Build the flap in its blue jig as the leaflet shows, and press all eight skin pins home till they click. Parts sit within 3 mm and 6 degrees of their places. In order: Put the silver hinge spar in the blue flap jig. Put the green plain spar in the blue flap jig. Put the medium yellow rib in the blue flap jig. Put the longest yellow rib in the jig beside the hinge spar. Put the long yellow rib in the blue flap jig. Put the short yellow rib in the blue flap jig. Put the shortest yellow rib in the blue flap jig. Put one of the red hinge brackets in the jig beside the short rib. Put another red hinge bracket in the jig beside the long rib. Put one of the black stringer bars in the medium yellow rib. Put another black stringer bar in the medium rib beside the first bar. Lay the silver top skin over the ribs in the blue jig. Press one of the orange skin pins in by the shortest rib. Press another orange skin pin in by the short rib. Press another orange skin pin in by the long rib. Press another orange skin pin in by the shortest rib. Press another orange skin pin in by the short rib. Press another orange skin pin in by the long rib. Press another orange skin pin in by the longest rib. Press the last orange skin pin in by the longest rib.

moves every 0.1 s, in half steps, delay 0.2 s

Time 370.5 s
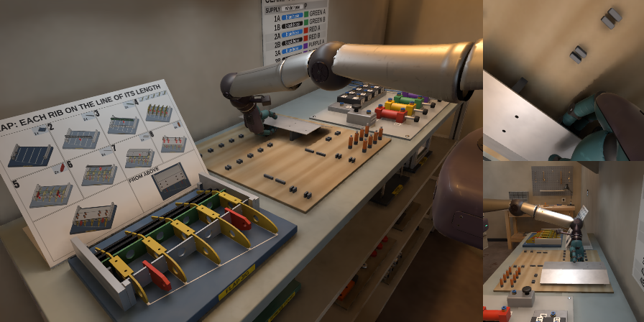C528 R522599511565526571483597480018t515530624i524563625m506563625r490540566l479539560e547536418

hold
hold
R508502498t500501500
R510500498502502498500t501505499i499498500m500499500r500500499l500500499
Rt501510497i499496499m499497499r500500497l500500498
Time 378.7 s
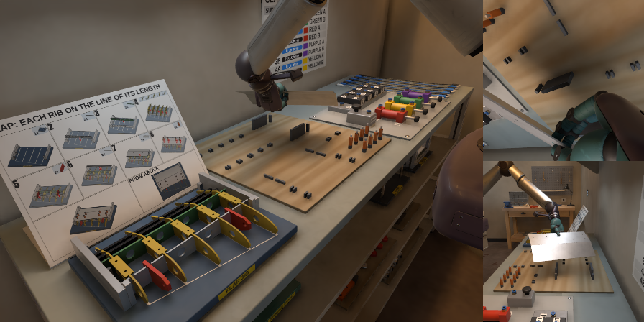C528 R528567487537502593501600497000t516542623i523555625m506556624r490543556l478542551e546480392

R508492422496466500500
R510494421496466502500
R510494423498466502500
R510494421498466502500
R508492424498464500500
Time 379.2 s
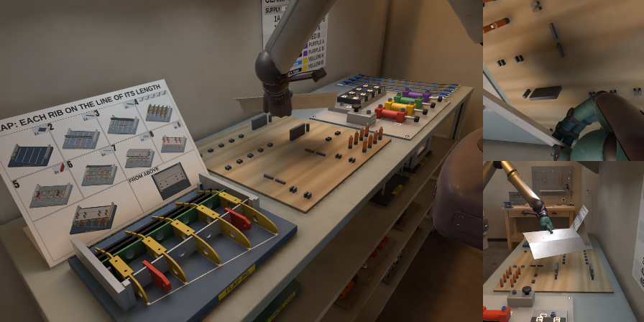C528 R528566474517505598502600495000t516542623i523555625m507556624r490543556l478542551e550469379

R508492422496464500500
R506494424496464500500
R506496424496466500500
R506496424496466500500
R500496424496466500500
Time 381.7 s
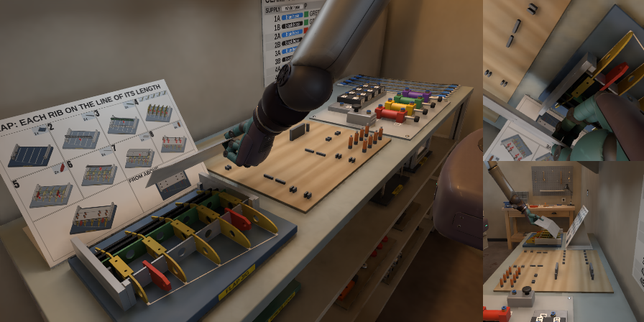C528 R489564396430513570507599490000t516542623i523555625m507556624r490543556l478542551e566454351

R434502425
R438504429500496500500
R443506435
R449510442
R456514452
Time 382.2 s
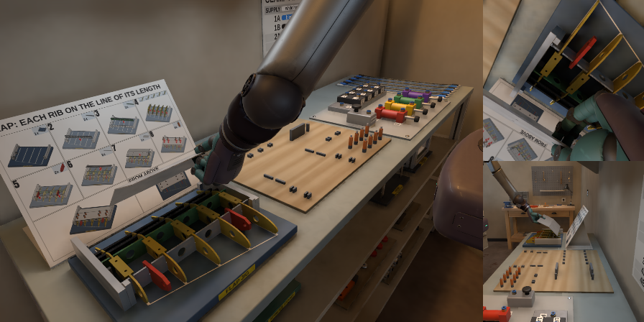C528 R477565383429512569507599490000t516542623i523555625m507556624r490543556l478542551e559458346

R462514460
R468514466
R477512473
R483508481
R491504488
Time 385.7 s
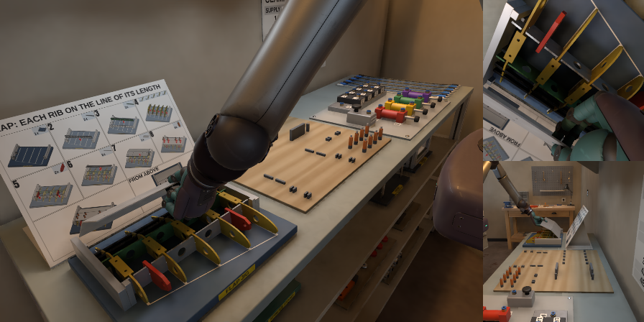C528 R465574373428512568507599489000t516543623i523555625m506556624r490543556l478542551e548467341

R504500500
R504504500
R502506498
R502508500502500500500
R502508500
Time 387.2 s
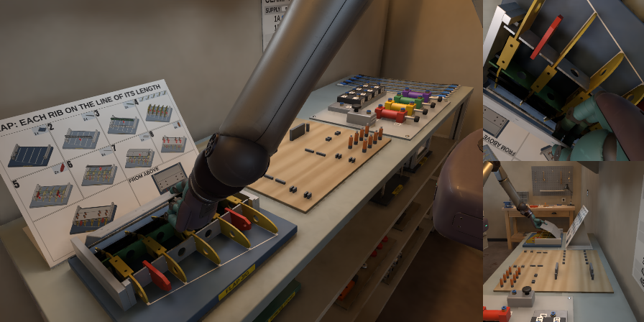C528 R465579372428513568509599491000t516543623i523555625m506556624r490543556l478542551e545471339

R502504500
hold
Rt502512495
hold
hold
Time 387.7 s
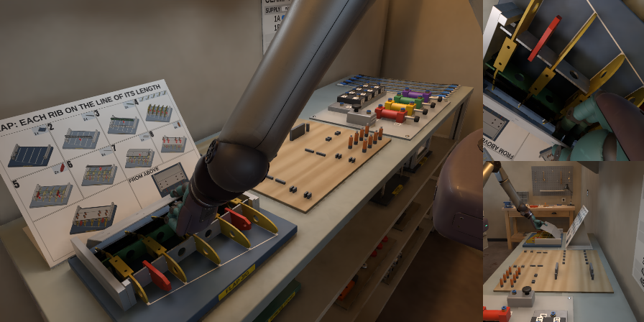C528 R465581372428513568509599491000t516543623i523555625m506556624r490543556l478542551e544472339

R502500500
R502502500
R500504500
R500504502
R500504502
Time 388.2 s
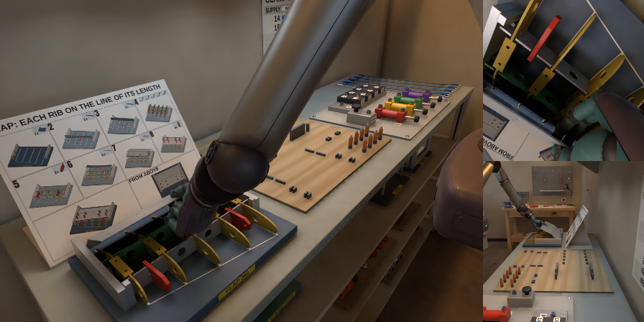C528 R465582372428513568509599491000t516543623i523555625m506556625r490543556l478542551e544472339

R502504502
R504504500
hold
hold
R504500500
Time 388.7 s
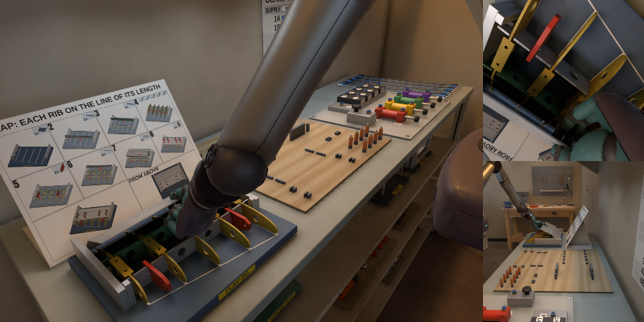C528 R464583372428513568509599491000t516543623i523555625m506556624r490543556l478542551e543473338

hold
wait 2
R502498502
R500500504t501509496i499495498m500496498
Rt500503499i500498500m500499500
Rt500499500i500501500m500501500
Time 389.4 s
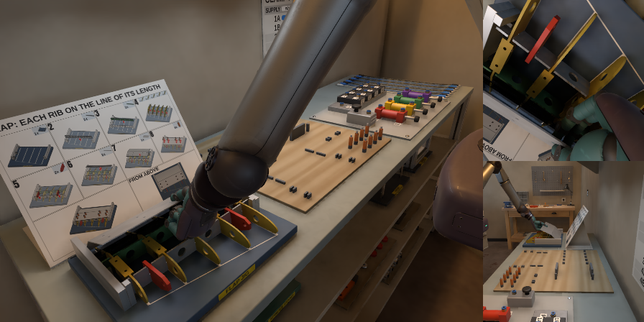C528 R465583372428513568509599491000t516543623i523555625m506556624r490543556l478542551e543473338

Rt500497500i500503500m500503500
Ri500503500m500503500
hold
Rt500498500i500502500m500502500
R506498500500500498500m500502500
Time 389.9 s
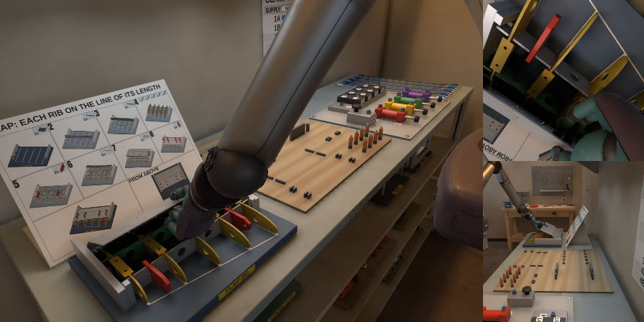C528 R464584372428513568509599491003t516540623i524558625m506559624r490543556l478542551e542474338

R508496498t500496500i500503499m500504500r500499501l500499501
R510496494500498494500t500495501i500504500r500500503l500500503
R512494493496498492500t499495501m500503500r500499504l500499503
R514494493491498488500t499496501i500502501m500502501r500498507l501498506
R514494493487500485500
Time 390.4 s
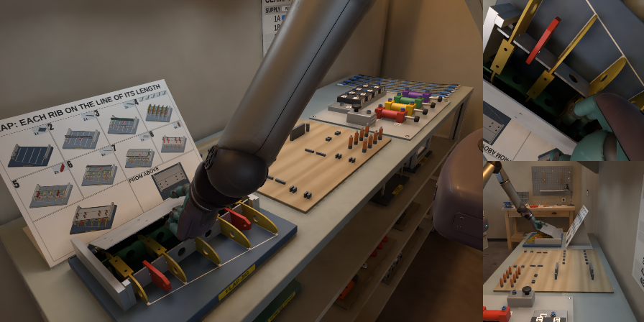C528 R465583372428514568510599491014t516535624i524564625m506564625r490542558l478541553e543473338

R512494493485500483500i499499500r500499505l500500503
R510494492485500483500t500499500m499498499r500500502l500500502
R510496492485500483500i499497499
R508496492485500483500i500497499m500497499
R508498494483500483500
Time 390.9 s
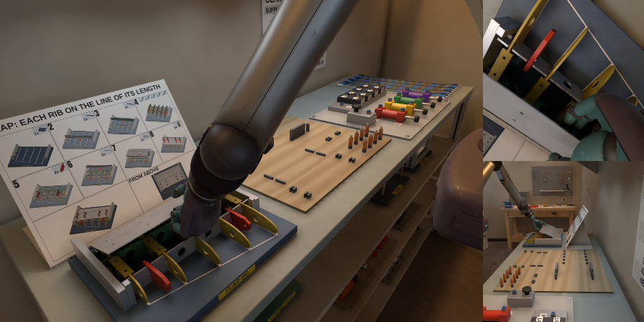C528 R467583370430527566521596483019t515532624i523566626m506566626r490540565l478539559e544470345

R508498494483500483500i500498499
R508500496483500483500i500498500m500498500
R508500494483500483500i500498500r500500501
R508502496483500483500
R508502496483500483500
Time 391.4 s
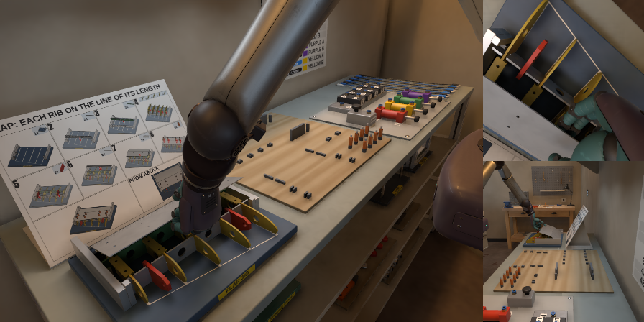C528 R468584369434542562531591473018t515531624i523564625m506564625r490540566l479539559e545469355

R508504496485500483500
R508506496485502485500
R508508494485500485500
R508508496485500485500
R508506496487500487500
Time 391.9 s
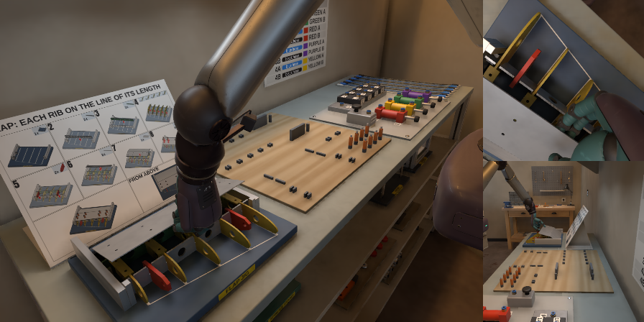C528 R469586368439555557541583463017t515531624i523563625m506563625r490540566l479539559e545470364

R510506496487500487500
R508504496490500491500
R506504498494500492500i501499500
R504502498496500496500
hold
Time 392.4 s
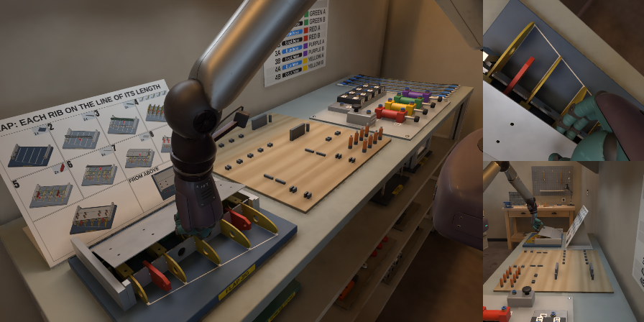C528 R471588367445565552548576456017t515531624i524563625m506563625r490540566l479539559e544472371

hold
Rm500500499
Ri499500499
hold
Ri499500500
R504498500500500498500
R504500500498500496500m501499500
R504502498496500496500
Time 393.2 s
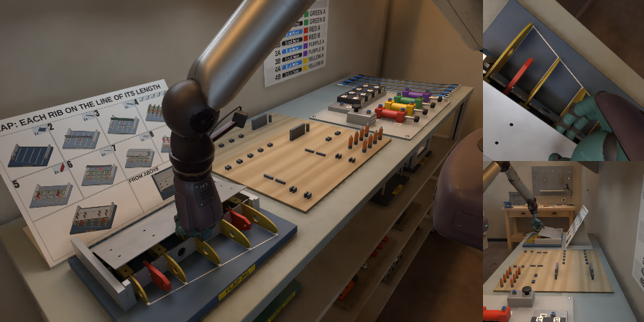C528 R471588367445566551549575455017t515531624i524564625m506564625r490540566l479539559e543473372

R506504496494500494500i500499500
R506506496492500494500m500499500
R506506498492500492500
R506504498492500492500m499499500
R506504498494498492500
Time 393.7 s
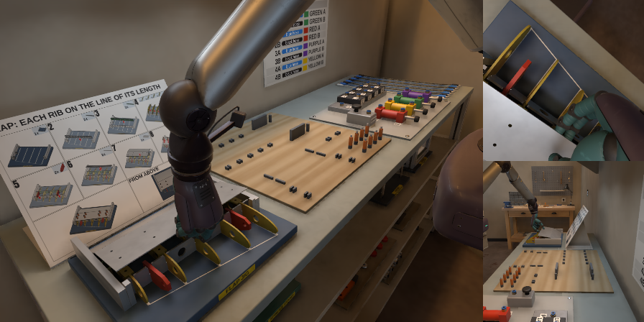C528 R471589366447569549551572453017t515531624i524564626m507564625r490540566l479539559e543474373

R508504496494500494500
R508504498494500494500
R508504496494500494500
R508502496494500492500
R508502496494500492500
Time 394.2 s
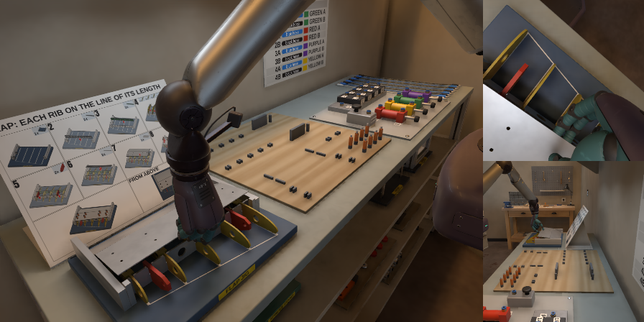C528 R472591365451574546555567450017t515531624i524564626m506563625r490540566l479539559e542476376

R508502496
R508504496496500496500
R510502496496500496500
R510500496496500496500
R512498495496500496500i500499499
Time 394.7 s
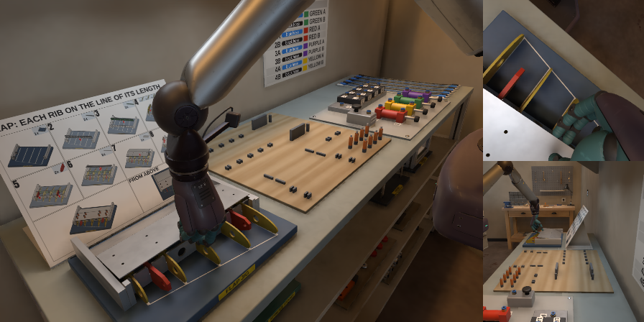C528 R473592364454578543558563448017t515531624i524564626m506564625r490540566l479539559e541478378

R512498493i500499500
R514498491
R513496489
R513494489
R512494491
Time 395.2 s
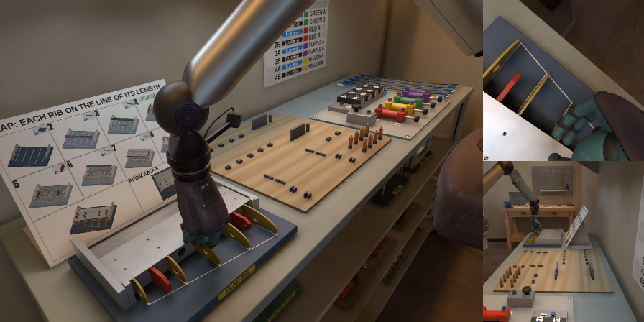C528 R475592363456580541559560446016t515531624i524563625m506563625r490540566l479539559e542478379

R512494493
hold
R506496498
hold
hold
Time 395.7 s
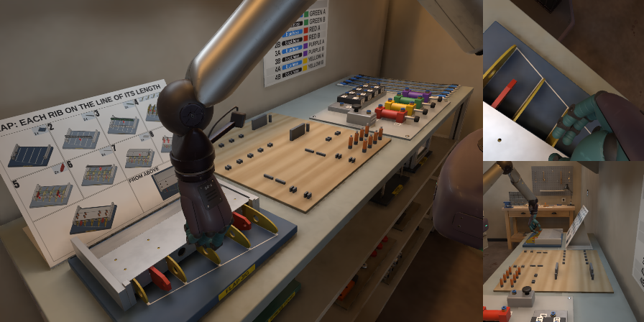C528 R476591362456580541559560446016t515531624i523562625m506563625r490540566l479539559e543477378

R500492502498504498500
R498486502494510498500
R494478504490518498500
R490472506488526501500
R487472511486532501500
R485476515484534499500
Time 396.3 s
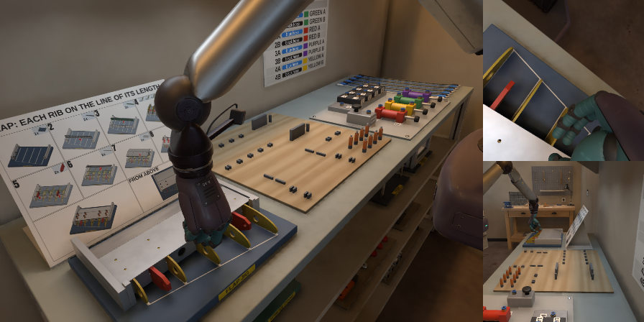C528 R476590362458581541557558443016t515531624i523562625m506563625r490540566l479539559e543476379

R483484519482536499500
R481492523482538499500
R479498525482538499500
R479500525482538499500
R479500525482538499500
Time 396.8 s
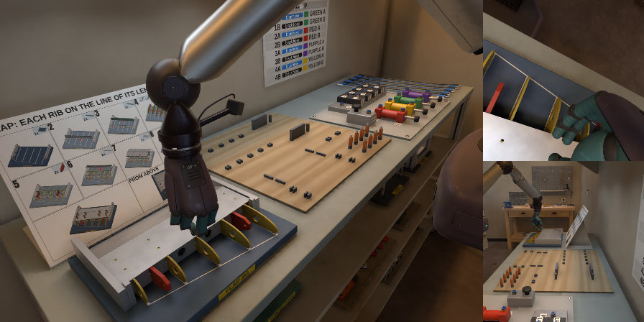C528 R473586364468586540542551425016t515531624i523562625m506563625r490540566l479539559e544477384

R481500525482540499500
R481502525482540501500
R481502525482538501500
R481502525482538501500
R481502525482538499500
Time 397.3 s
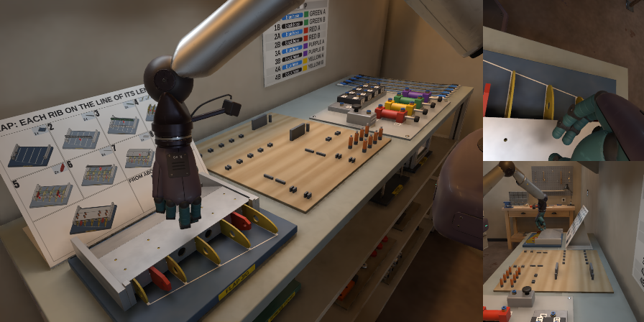C528 R469587369479591537521541411016t515531624i523562625m506563625r490540566l479539559e544481389

R479502525482540499500
R479502525482540499500
R479502525482540499500
R481502525482538501500
R481502527482538501500
